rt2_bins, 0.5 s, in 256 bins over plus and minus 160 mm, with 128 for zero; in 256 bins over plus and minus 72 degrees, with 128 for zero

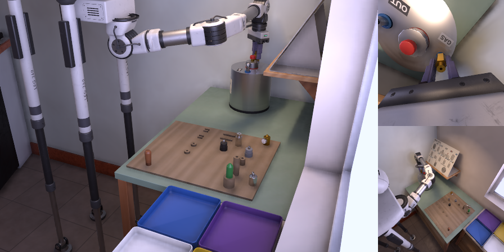R 668 449 226, 0 0 -100, -75 66 0, 25. Base. Camera 1095 -1257 741, -37 81 -46, 91 41 0

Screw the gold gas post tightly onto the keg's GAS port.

0 128 128 128 128 128 79 214 128 128 128
